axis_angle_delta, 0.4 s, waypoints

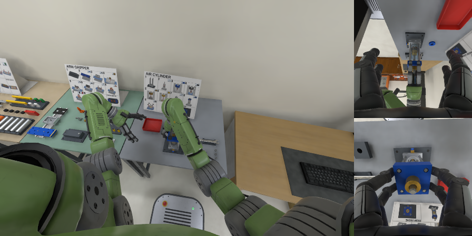R 458 82 155, 0 0 -100, 0 100 0, 62, tips 18 -39 146, 18 39 146, -18 39 146, -18 -39 147. L 449 281 201, 0 -65 -76, 100 0 0, 126, tips 18 74 147, 18 -74 147, -18 -74 147, -18 74 147. Base. Camera 106 13 826, 58 8 -81, 14 -99 0

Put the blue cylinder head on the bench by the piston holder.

right position: 0.0 0.0 1.3; gripper: 4.7; thumb: 0.0 1.6 -0.3; index: 0.0 -2.5 -0.5; middle: 0.0 -2.6 -0.6; ring: 0.0 2.6 -0.5
left position: 0.0 0.0 0.0
base: 0.0 0.0 0.0
